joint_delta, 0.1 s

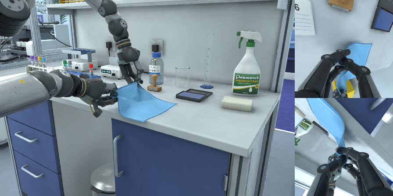R joints 56 -16 -92 87 -18 -24 -72, 280 461 922, 0 93 -37, -71 -26 -65, 0, tips 0 -2 145, 23 -3 144, 0 13 150, -23 -4 144. L joints 34 137 -74 123 -24 15 -81, 264 619 931, 36 2 -93, 93 6 37, 0, tips 0 0 143, 23 7 144, 0 -14 150, -23 4 144. Torso joints 682. Camera 847 -145 1176, -54 78 -31, 82 57 0

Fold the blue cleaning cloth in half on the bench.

R483505517501494501530500t500512494i500500500m500483494r500501500 L491496517496491503503500t500491495i500500500m500517494r500500500
